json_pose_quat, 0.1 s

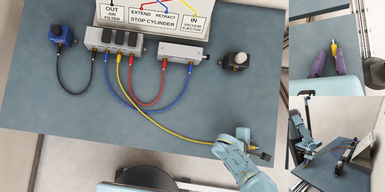R 397 -349 27, 5 -67 -74, -100 -6 -1, 30. Camera 389 55 1105, 14 2 -99, 14 -99 0
{"arm": {"position": [0.397, -0.349, 0.027], "rotation": [0.245, 0.679, -0.640, 0.264], "gripper": 0.030}}

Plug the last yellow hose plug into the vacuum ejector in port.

{"arm": {"position": [0.397, -0.356, 0.018], "rotation": [0.244, 0.679, -0.640, 0.264]}}
